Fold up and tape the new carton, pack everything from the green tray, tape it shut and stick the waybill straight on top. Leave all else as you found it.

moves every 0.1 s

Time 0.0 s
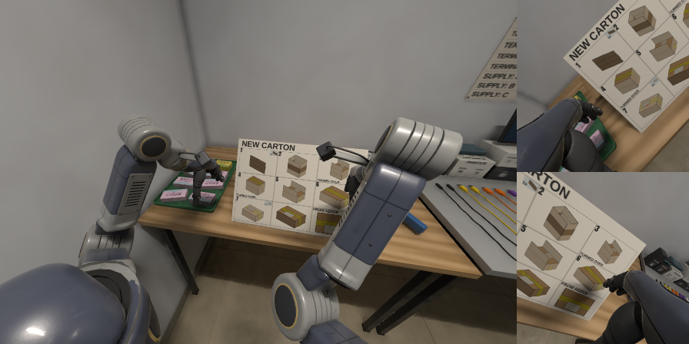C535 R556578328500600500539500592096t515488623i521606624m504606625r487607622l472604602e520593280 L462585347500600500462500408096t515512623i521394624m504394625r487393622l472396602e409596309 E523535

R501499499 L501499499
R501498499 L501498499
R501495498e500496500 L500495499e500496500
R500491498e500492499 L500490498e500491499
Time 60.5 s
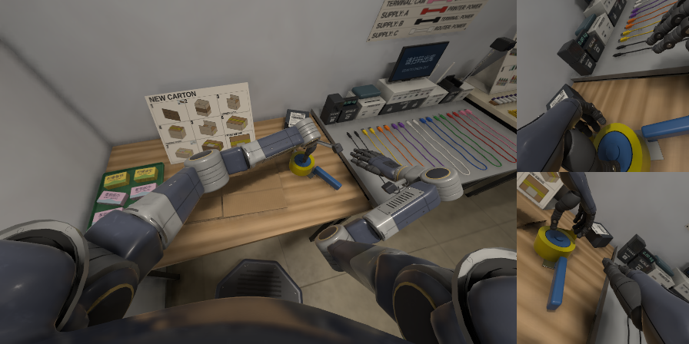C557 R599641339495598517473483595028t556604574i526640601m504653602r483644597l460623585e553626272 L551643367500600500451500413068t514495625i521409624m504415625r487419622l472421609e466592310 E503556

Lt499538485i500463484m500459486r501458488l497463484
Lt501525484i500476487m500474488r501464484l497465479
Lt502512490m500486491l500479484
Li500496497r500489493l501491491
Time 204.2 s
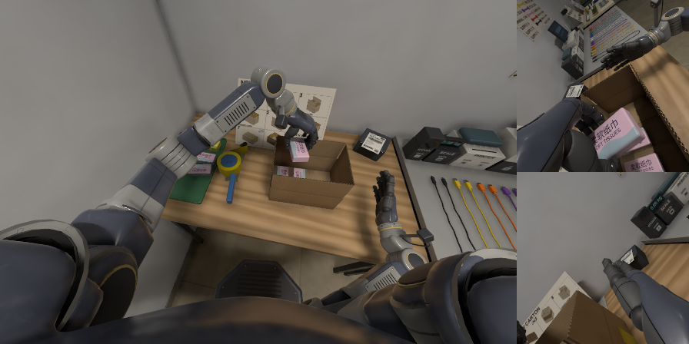C557 R586626321435500576576500565029t555604575i526643596m505653602r482645597l460623585e530629230 L535609348498600497400498500047t515484625i521423626m504422626r488423622l473427610e448585316 E503556

L551499496499513498500
L544499496500510499500
L538499495
L526499496
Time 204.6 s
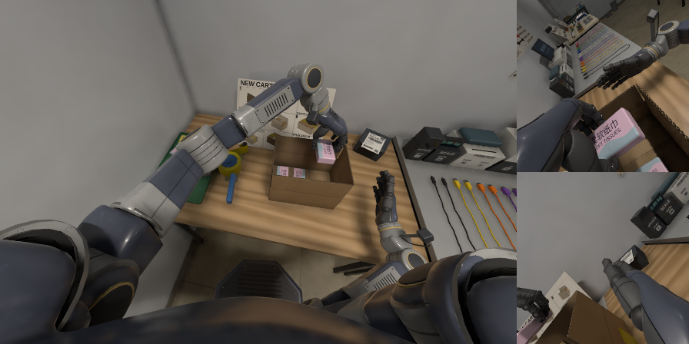C557 R586626321435500576576500565029t555604575i526643596m505653602r482645597l460623585e530629230 L556609346498600496401499515047t515484625i521423626m504422626r488422622l473427610e468578316 E503556

L510499498
hold
hold
L498499500500500499500
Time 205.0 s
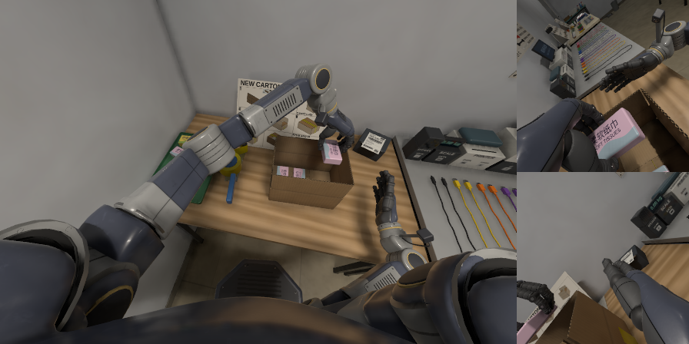C557 R586626321435500576576500565029t555604575i526643596m505653602r482645597l460623585e530629230 L559609346499600497401499514047t515484625i521423626m504422626r488422622l473427610e471577315 E503556

hold
hold
hold
hold
L498500499
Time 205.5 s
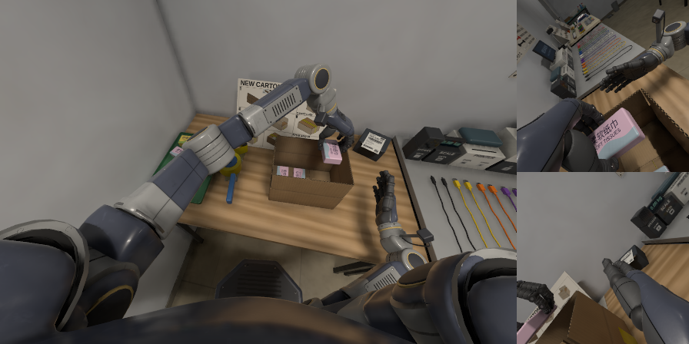C557 R586626321435500576576500565029t555604575i526643596m505653602r482645597l460623585e530629230 L559609346499600497401500514047t515484625i521423626m504422626r488422622l473427610e470577315 E503556

hold
L498499499
hold
hold
L499513499
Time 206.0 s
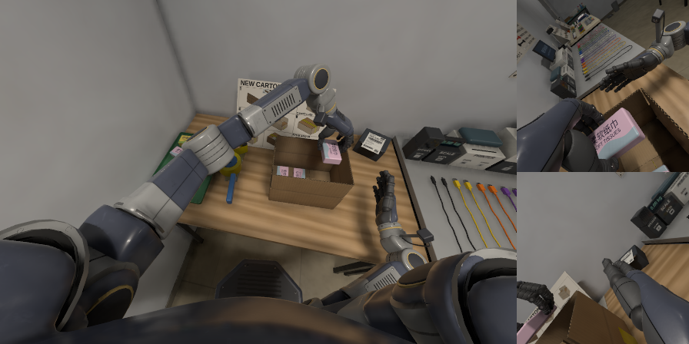C557 R586626321435500576576500565029t555604575i526643596m505653602r482645597l460623585e530629230 L558609346500600497401500514047t515484625i521423626m504422626r488422622l473427610e470577315 E503556

L499529499
L499544498
L500553498e499522492
L500559498e501521491
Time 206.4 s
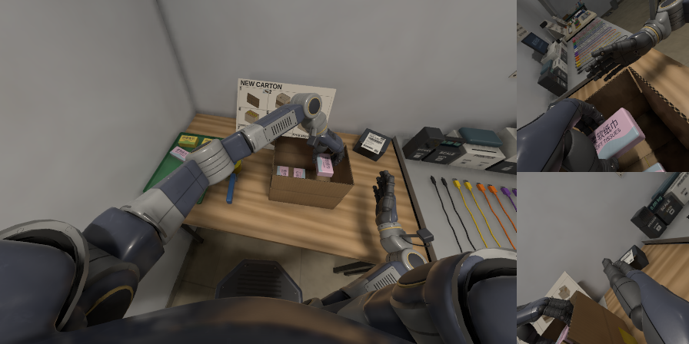C557 R586626321435500576576500565029t555604575i526643596m505653602r482645597l460623585e530629230 L559630346499600497401500514047t515484625i521423626m504422626r488422622l473427610e470586312 E503556

L501560498
L502555498
L502547499
L501535499
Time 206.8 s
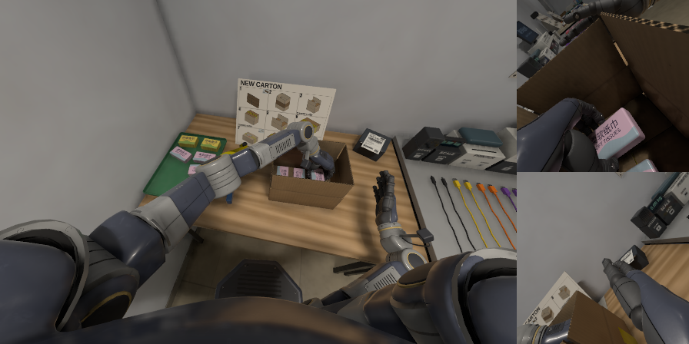C557 R586626321435500576576500565029t555604575i526643596m505653602r482645597l460623585e530629230 L560653345499600496401500514047t515484625i521423626m504422626r488422622l473427610e474593307 E503556

L500524499
L499515500
L499510500
L500505500
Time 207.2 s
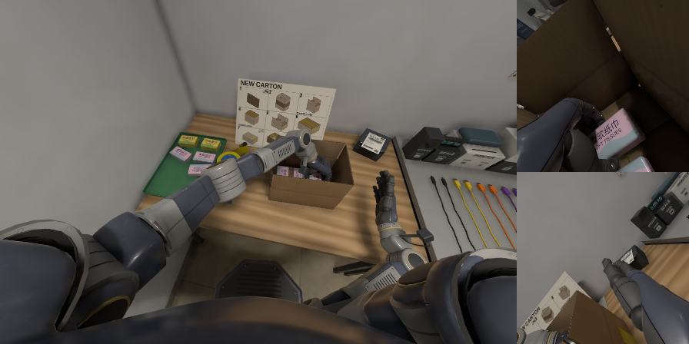C557 R586626321435500576576500565029t555604575i526643596m505653602r482645597l460623585e530629230 L560660346500600497401500514047t515484625i521423626m504423626r488423622l473427610e477594305 E503556

L499501499
hold
hold
Lt502481497i499510499m500506499r500503499
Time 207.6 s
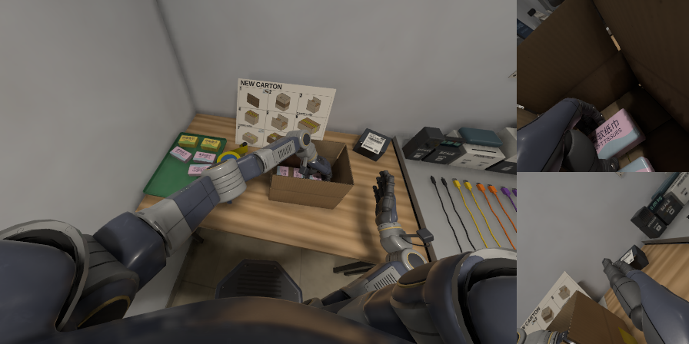C557 R586626321435500576576500565029t555604575i526643596m505653602r482645597l460623585e530629230 L560660346500600497401500514047t515484625i521423626m504423626r488423622l473427610e477594305 E503556

Lt500494500i500503500m500502500r500501500
Lt500501500i500499500m500499500r500499500l500499500
Lt500502500i500498500m500498500r500497500l500497500
Lt500503500i500497500m500496500r500496500l500496500
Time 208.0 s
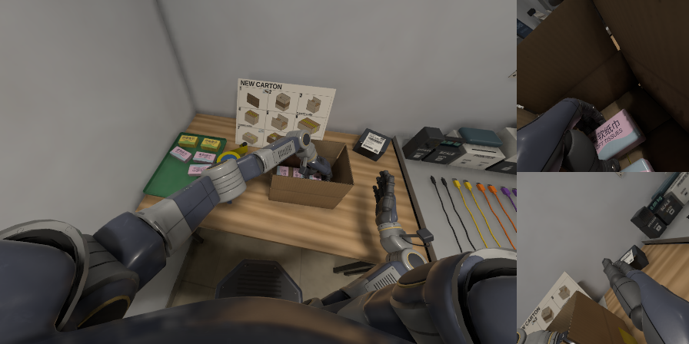C557 R586626321435500576576500565029t555604575i526643596m505653602r482645597l460623585e530629230 L560660346500600497401500514051t515487625i521420626m504421626r488421622l473425610e477594305 E503556

Lt500504500i500496500m500496500r500495500l500496500
Lt500507500i500493500m500494500r500494500l499487500
Lt500505500i500496500
Ll500492499
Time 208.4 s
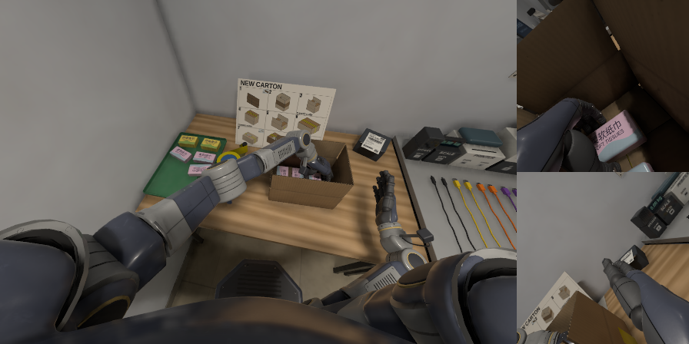C557 R586626321435500576576500565029t555604575i526643596m505653602r482645597l460623585e530629230 L560660346499600497401500514062t515491625i521415626m504415626r488415622l472412610e477594305 E503556

hold
L499498499t500501499
L499496500
L499491500
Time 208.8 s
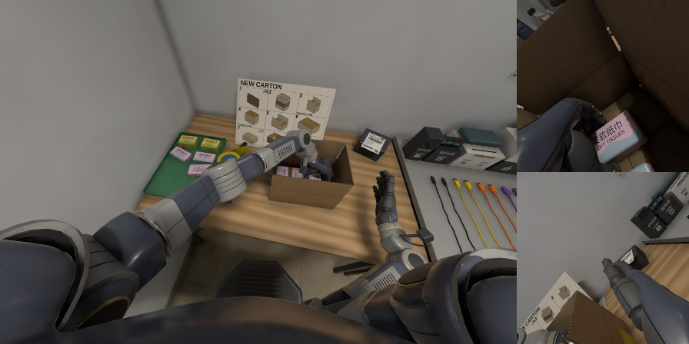C557 R586626321435500576576500565029t555604575i526643596m505653602r482645597l460623585e530629230 L560659346499600497401500514062t515492624i521415626m504414626r488414622l473412609e478594305 E503556

L498478500
L497465500
L497453500e486488513
L496444498t500499501e487484514
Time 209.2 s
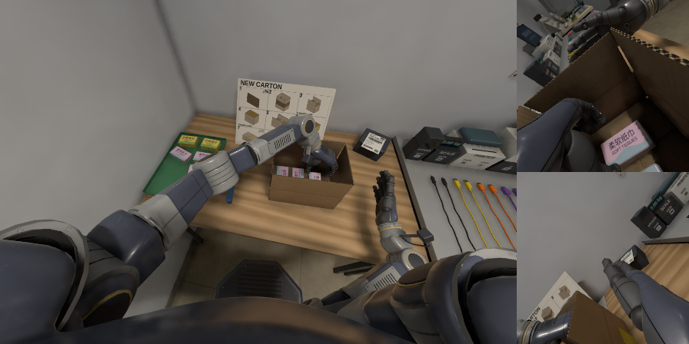C557 R586626321435500576576500565029t555604575i526643596m505653602r482645597l460623585e530629230 L559642346500600497401500514063t515492624i521415626m504414626r488414622l473412609e472591309 E503556

L497438498e491479513
L498436498e496475512
L498441499e500474510
L495449501
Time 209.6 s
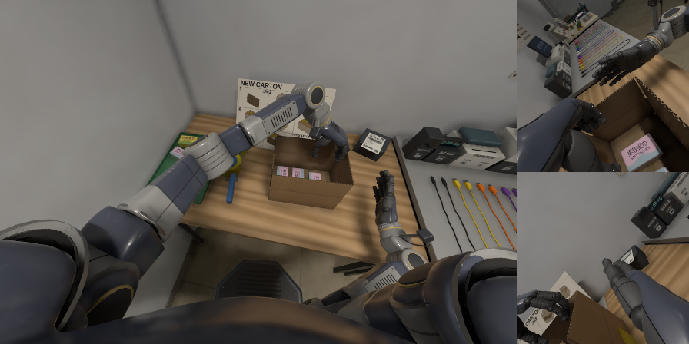C557 R586626321435500576576500565029t555604575i526643596m505653602r482645597l460623585e530629230 L558616346500600497401500514062t515491625i521415626m504414626r488414622l473412609e469582314 E503556

L483466503
L470483506500498500500
L458495511500494501500
L451499513501490502500
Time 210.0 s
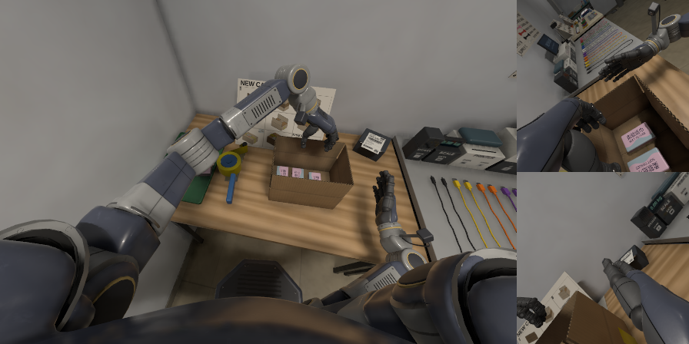C557 R586626321435500576576500565029t555604575i526643596m505653602r482645597l460623585e530629230 L544610350499600497400499508062t515491625i521415626m504414626r488414622l473412609e460581317 E503556

L445500512501487502500e452511501
L440500511501486502500
L434500513502485502500
L430501515502483502500
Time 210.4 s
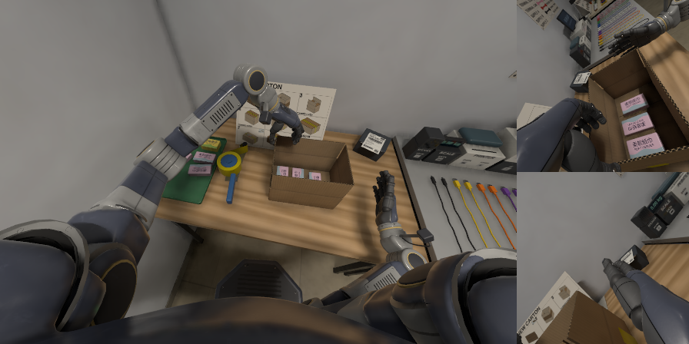C557 R586626321435500576576500565029t555604575i526643596m505653602r482645597l460623585e530629230 L517610356497600500401497485062t515491625i521415626m504414626r488414622l473412609e438587315 E503556

L428501516502482503500e452511484
L426501516502482503500e454508481
L424501516502481503500e457507478
L422501516502481503500e461506477
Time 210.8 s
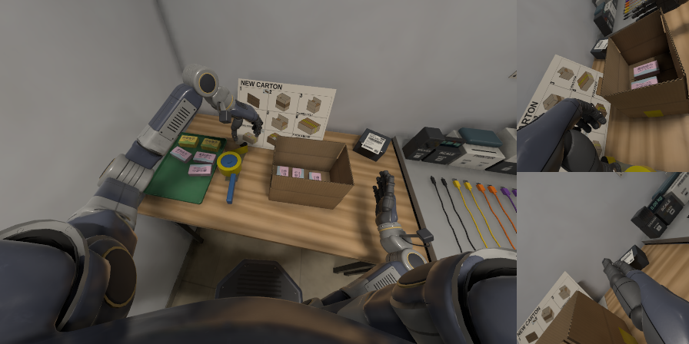C557 R586626321435500576576500565029t555604575i526643596m505653602r482645597l460623585e530629230 L483610363493600502410494457062t515491625i521415626m504414626r488414622l473412609e417592305 E503556

L420502518502481503500e465504477
L420503520502480503500e470503477
L421506519502480503500e475503477
L423510517502481503500e479504478
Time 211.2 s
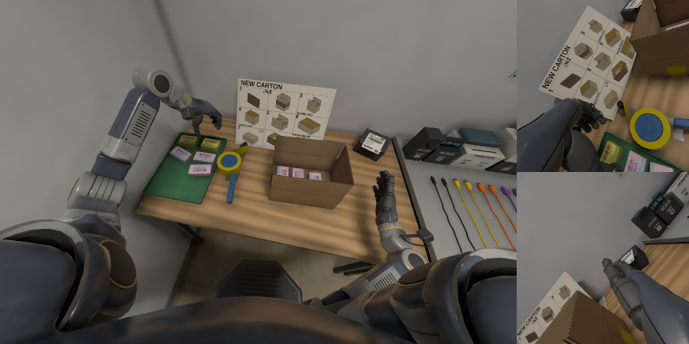C557 R586626321435500576576500565029t555604575i526643596m505653602r482645597l460623585e530629230 L448613371489599502427493432062t515491625i521415626m504414626r488414622l473412609e404594294 E503556

L427517516502482503500e483505479
L432523515502482503500e488506482
L439529514502483503500e493508484
L448534512502485503500
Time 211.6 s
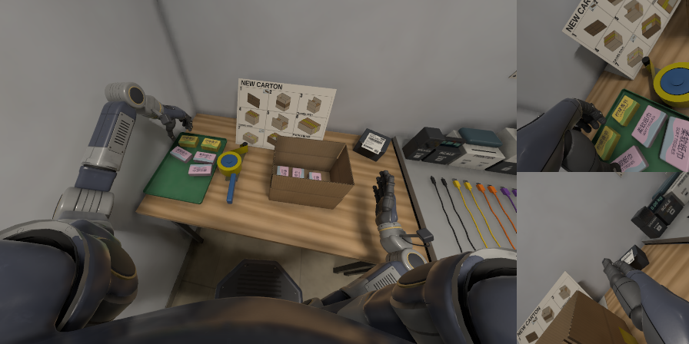C557 R586626321435500576576500565029t555604575i526643596m505653602r482645597l460623585e531629230 L418624378485599500448492415062t515491625i521415626m504414626r488414622l473412609e398597286 E503556

L459540510502488502500
L470544508502491502500
L484544504
L495539502501499501500
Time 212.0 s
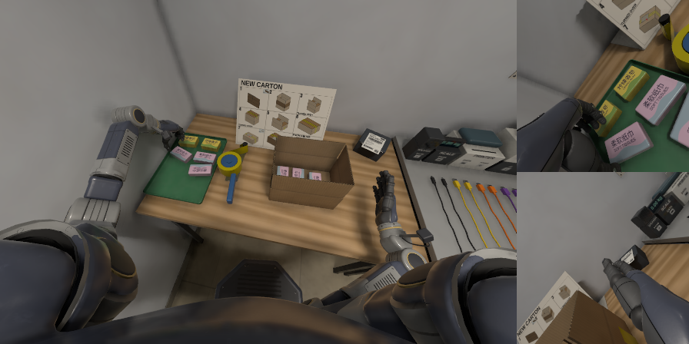C557 R586626321435500576576500565029t555604575i526643596m505653602r482645597l460623585e531629230 L407643381483599500458493410062t515491625i521415626m504414626r488414622l473412609e400603282 E503556

L500523500
L501507499
hold
hold
hold
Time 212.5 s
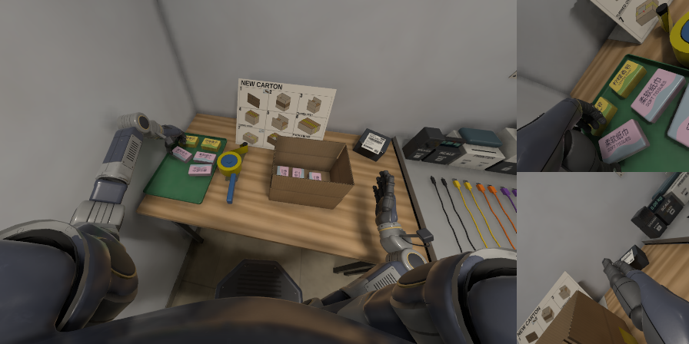C557 R586626321435500576576500565029t555604575i526643596m505653602r482645597l460623585e531629230 L406647381483598501458493410062t515491625i521415626m504414626r488414622l473412609e402605282 E503556

hold
L503498500
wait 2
L501499499
hold
Lt500503500i500497500m500497500r500497500l500499500
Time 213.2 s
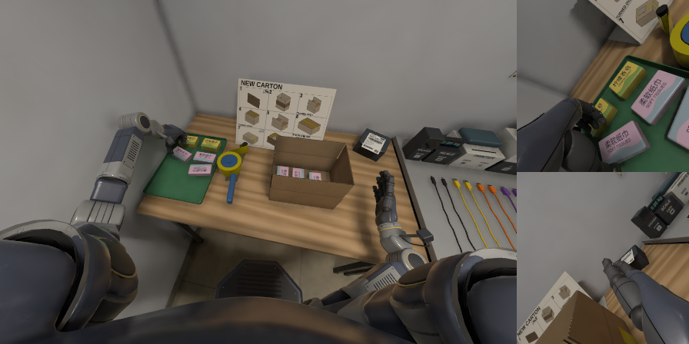C557 R586626321435500576576500565029t555604575i526643596m505653602r482645597l460623585e531629230 L407647381483598501458493410062t515491625i521415626m504414626r488414622l473412609e402605282 E503556

L505506496t500504500
L510516491500502500500r500497500e502508492
L508524492l500498500e503509493
L503527496e505507497
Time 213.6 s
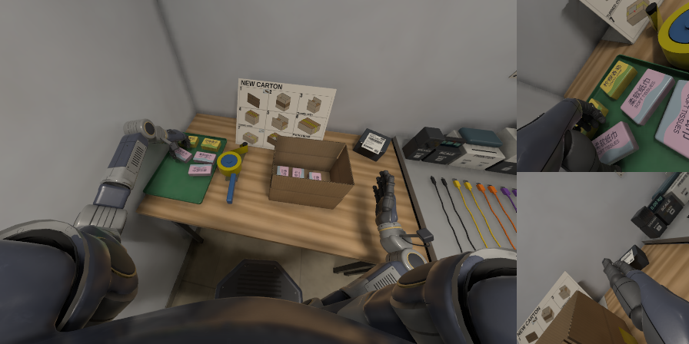C557 R586626321435500576576500565029t555604575i526643596m505653602r482645597l460623585e530629230 L410653379483598501456493410068t515495625i521412626m504412626r487411622l473410609e403608279 E503556

L500524500
L500518500
L500510499
L500503499
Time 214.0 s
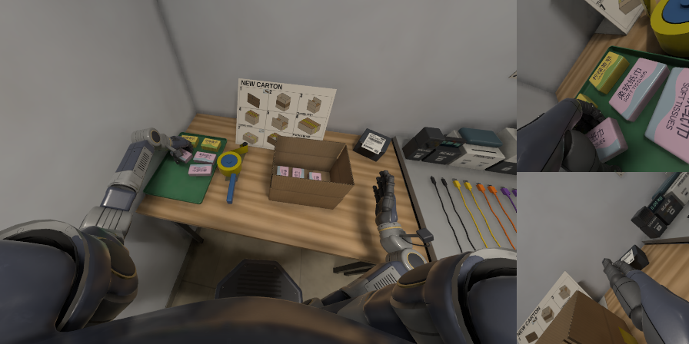C557 R586626321435500576576500565029t555604575i526643596m505653602r482645597l460623585e531629230 L410662379483598501456493410068t515495625i521412626m504411626r487411622l473411609e405610279 E503556

hold
Li500499500
Lt500501499i500500499m500502499r500502500l499500500
Lt500493500i500508500m500510500r500510500l499509500
Lt500490500i500511500m500512500r500512500l500510500
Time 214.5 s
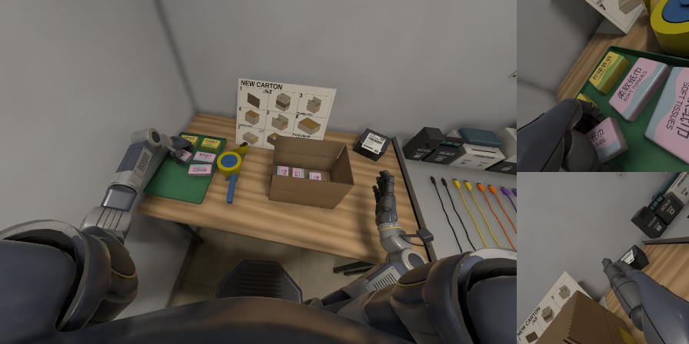C557 R586626321435500576576500565029t555604575i526643596m505653602r482645597l460623585e530629230 L409662379483599501456493410066t515494624i521413625m504414625r487414622l473413610e405610279 E503556

Lt500488500i500513500m500512500r500512500l500509499
Lt500490500i500505500m500505500r500505500l500502499
Lt500500499i500502500m501501500r500501500l500503500
Lt501483498i499507499m501505499r500503499l500504500
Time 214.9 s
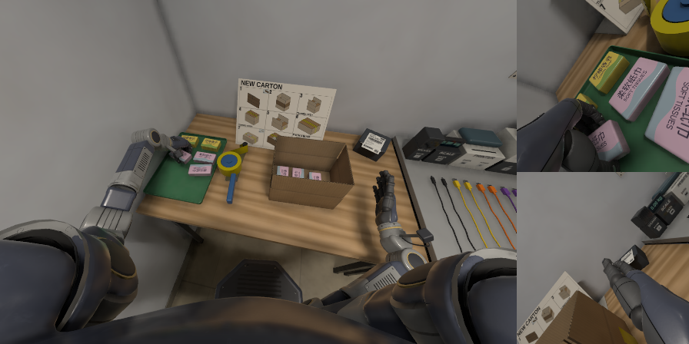C557 R586626321435500576576500565029t555604575i526643596m505653602r482645597l460623585e530629230 L409662379483598501456493410050t515488625i521423626m504423626r487422622l473422609e405610279 E503556

Lt502468492i499516497m501510497r500505499
Lt503458487i499521495m500513496r500506499
Lt502460488r501506499
Lt502460487i500523494m500516496l500504500
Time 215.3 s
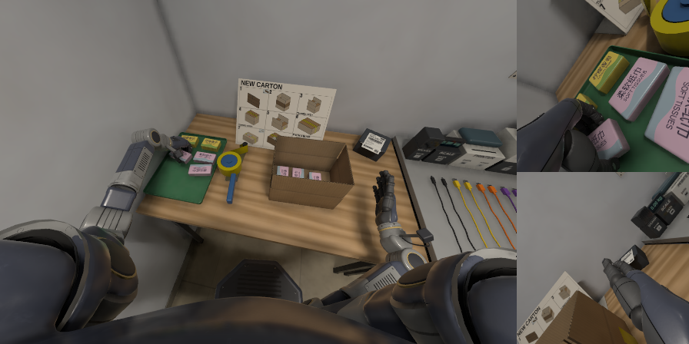C557 R586626321435500576576500565029t555604575i526643596m505653602r482645597l460623585e530629230 L409662379483598501456493410046t517484624i520424625m504423625r487423621l473426609e405610279 E503556

L500498499t501463489i500522495m501515496
L500495499t500468491i500519496m501514497r501505499
L501490499t499473494i500516497m501511498r500504499
L501484499t498478496i500513498m500509498r500503500
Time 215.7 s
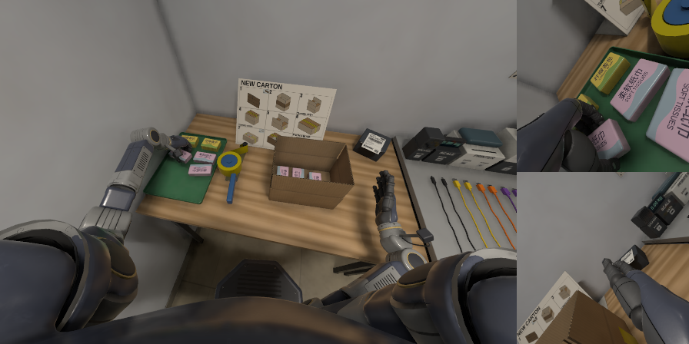C557 R586626321435500576576500565029t555604575i526643596m505653602r482645597l460623585e531629230 L410660379483598501456493410046t516485624i521424625m504424626r488423621l473429609e404609279 E503556

L500476499t498482497i500511498m500508498
L500467499t497485498i500509499r500502500
L504458497499503500500t498485498i500508499m500507498
L512452496498507500500t499481497i500509499m500508498r501503499
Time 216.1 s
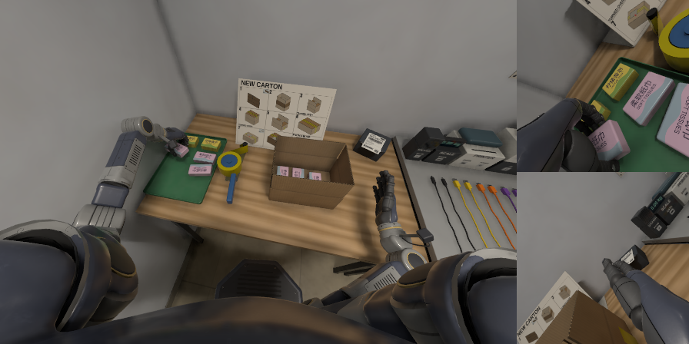C557 R586626321435500576576500565029t555604575i526643596m505653602r482645597l460623585e531629230 L410647378483598501455493411047t515487625i521425625m504424626r487423622l473429609e402606280 E503556

L523448494497512501500t500474495i500512498m500509498e490478514
L534448492496516502500t501471494i500513498m500510498r501504499e492475518
L545452488495518502500r500503500e498477521
L554459486495519502500t501472494e504480523
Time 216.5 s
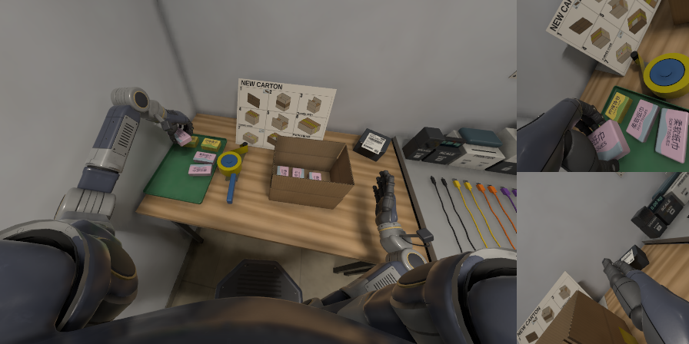C557 R586626321435500576576500565029t555604575i526643596m505653602r482645597l460623585e531629230 L424625375480598500437487424047t515486624i521425626m503424626r488423621l473429609e399597287 E503556

L563467484495519502500t501474494e511482526
L571475483495520502500t501475495i499512497e518484529
L574481483495521502500t500477496e524485530
L575484482495521502500t500478496i500511498m501509497e529485531
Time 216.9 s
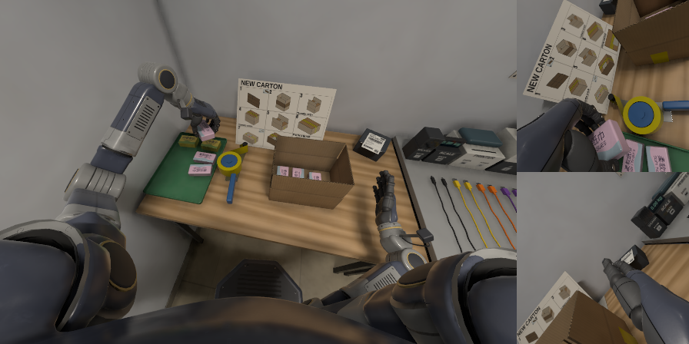C557 R586626321435500576576500565029t555604575i526643596m505653602r482645597l460623585e530629230 L454613369477597499417480448047t515486624i521424625m503424626r487423622l473429609e406590299 E503556

L575487481495520501500t500477496i500512498e535485531
L575491481495520501500t500476495m501510497r500504499e540486529
L572494482495519502500t500474495i500513498
L569497483495519502500
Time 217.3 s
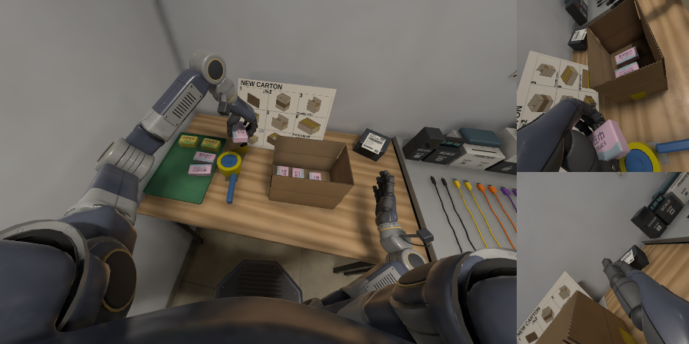C557 R586626321435500576576500565029t555604575i526643596m505653602r482645597l460623585e530629230 L486609361473596499406474477047t515486624i521425625m504424626r487423622l473429609e423583312 E503556

L565498482496518501500t501473495
L561499482496516501500t501474495
L554499483496515501500e545486509
L549498486497514501500e543484506
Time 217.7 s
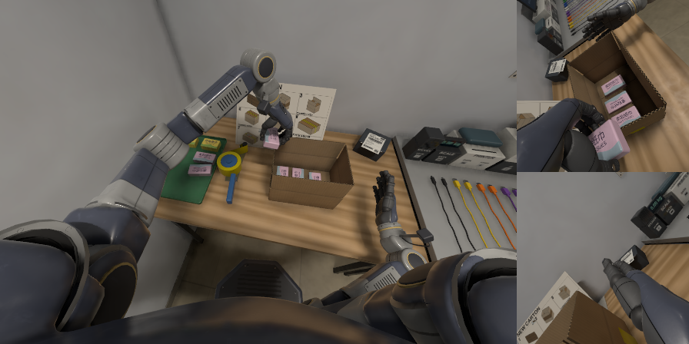C557 R586626321435500576576500565029t555604575i526643596m505653602r482645597l460623585e530629230 L513609354471596500404471504047t515486624i522425626m504424626r487423621l473429609e444578318 E503556

L542498489499510500500
L535499491
L521499494500501500500
L507499497t500475496
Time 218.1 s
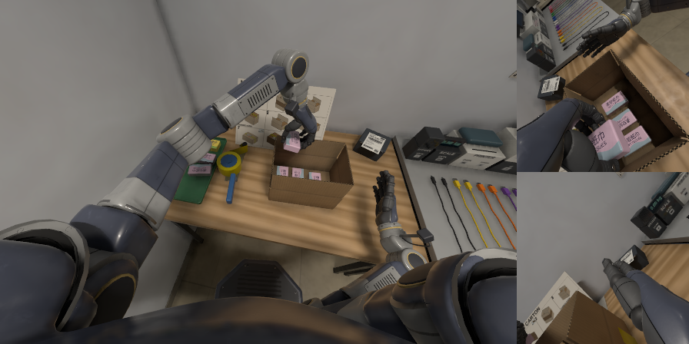C557 R586626321435500576576500565029t555604575i526643596m505653602r482645597l460623585e530629230 L528608351470595501406470513047t515486624i522425626m504424626r487423621l473429609e457574319 E503556

hold
L498499499500500499500
hold
L499508499
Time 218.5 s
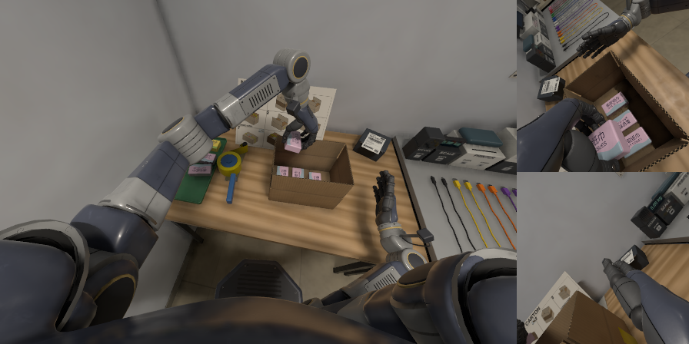C557 R586626321435500576576500565029t555604575i526643596m505653602r482645597l460623585e530629230 L529608351470596501405471513047t515486625i522425626m504424625r487424621l473429609e458574319 E503556

L498520500
L497535501
L496546500
L496552500e494523493
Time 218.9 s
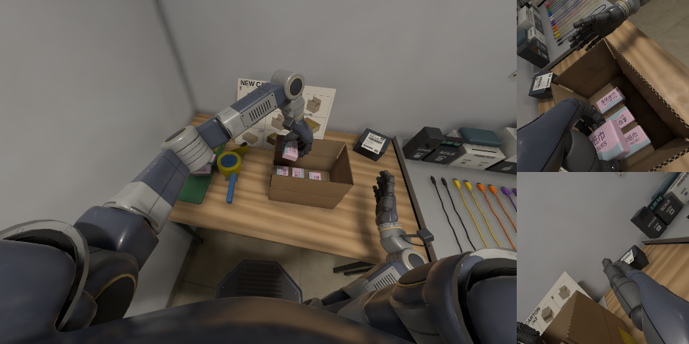C557 R586626321435500576576500565029t555604575i526643596m505653602r482645597l460623585e530629230 L528623351470595500405471513047t515486625i522425626m504424625r487424621l473429609e456581317 E503556

L497554499e496522492
L497548499e498520492
L497540499
L498530499
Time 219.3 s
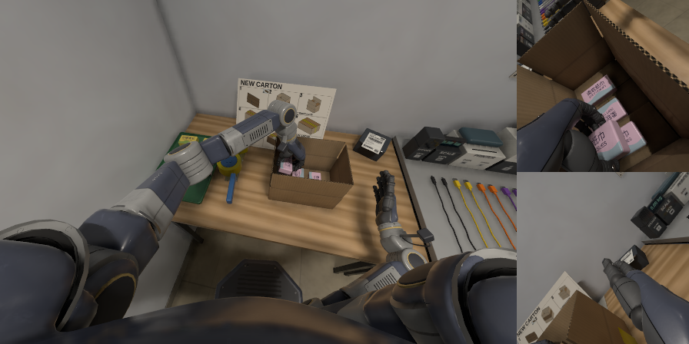C557 R586626321435500576576500565029t555604575i526643596m505653602r482645597l460623585e530629230 L527644351470595500405470513047t515486625i522425626m504424625r487424621l473429609e455590314 E503556

L499523499
L499516499
L499511499
L500506499
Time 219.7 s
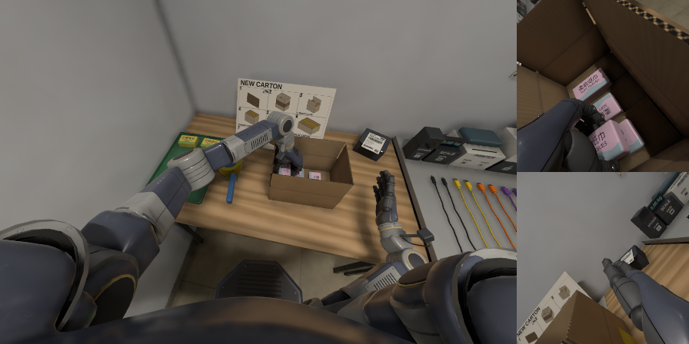C557 R586626321435500576576500565029t555604575i526643596m505653602r482645597l460623585e530629230 L527652351470596501405471513047t515487625i522425626m504425625r487424621l473430609e456593312 E503556

hold
hold
Lt499475495i499511498m500508498r501502500
Lt499478496i499510498m500507498
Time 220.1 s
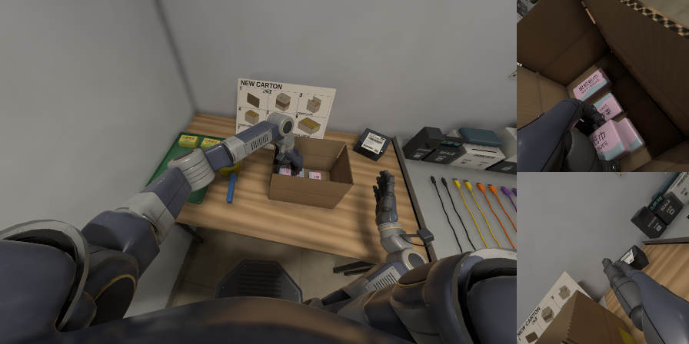C556 R586626321435500576576500565029t555604575i526643596m505653602r482645597l460623585e530629230 L527652352471596502405471513047t516487625i521425626m504425625r488424621l473430609e456593312 E503556

Lt499490499i500505499m500503499r500501500
Lt500501500i501500500m501500500r499500500
Lt500502500i501498500m500498500r499498500l500498500
Lt500502500i500497500m500497500r500497500l500496500
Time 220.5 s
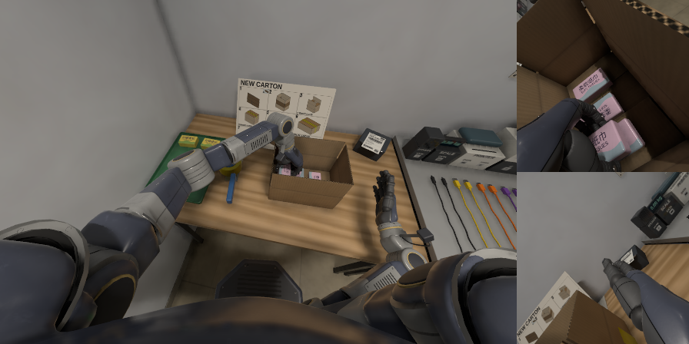C556 R586626321435500576576500565029t555604575i526643596m505653602r482645597l460623585e530629230 L527652352471596502405471513050t516489625i522424626m504424625r487424621l473430609e456594312 E503556

Lt500503500i500496500m500496500r500495500l500494500
Lt500506500i500491500m500492500r500492500l498484500
Lt499504500i500493500l498483500
Lt499501500i499495500l499485499
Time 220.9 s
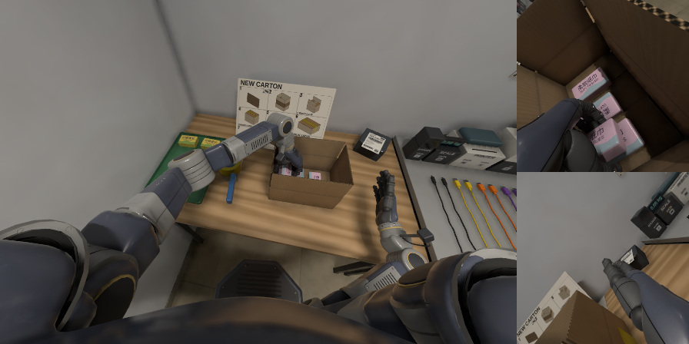C557 R586626321435500576576500565029t555604575i526643596m505653602r482645597l460623585e530629230 L527653351470596501405471513063t516494625i522416626m504416625r487416621l472415609e456593312 E503556

Lt499498500l501497500
hold
L499497499
L499494498
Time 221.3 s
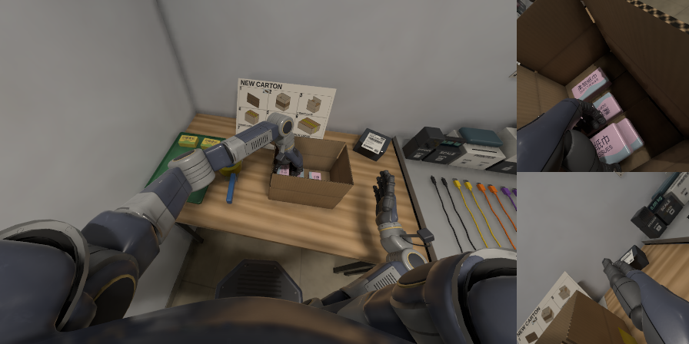C557 R586626321435500576576500565029t555604575i526643596m505653602r482645597l460623585e530629230 L527652351470596501405471513062t515492625i521415626m504415625r487415621l473412609e456593312 E503556

L500485498
L502475498
L502464498
L501455498e498480509
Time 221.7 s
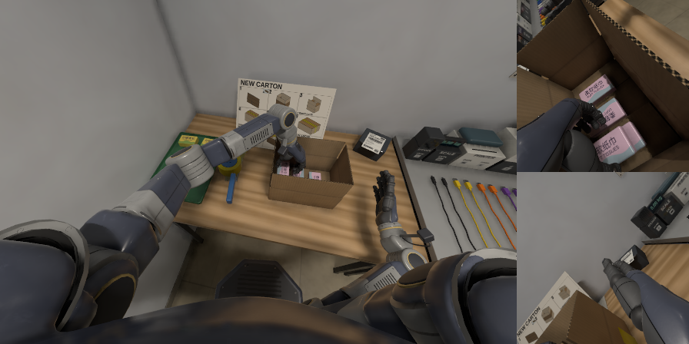C557 R586626321435500576576500565029t555604575i526643596m505653602r482645597l460623585e530629230 L528642351471596501405471513062t515492625i521415626m504415625r487415621l473412609e455590314 E503556

L501449499
L502447501
L504449501
L504452499
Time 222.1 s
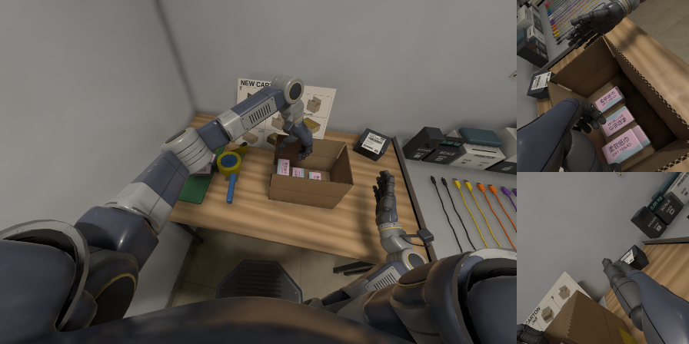C557 R586626321435500576576500565029t555604575i526643596m505653602r482645597l460623585e530629230 L529620351471596501405471513062t515492625i521415626m504415625r487415621l473412609e457580317 E503556

L494465499500499500500
L479481500501497500500e481495503
L465492502501491499500e465505501
L456497503502483498500e456513497
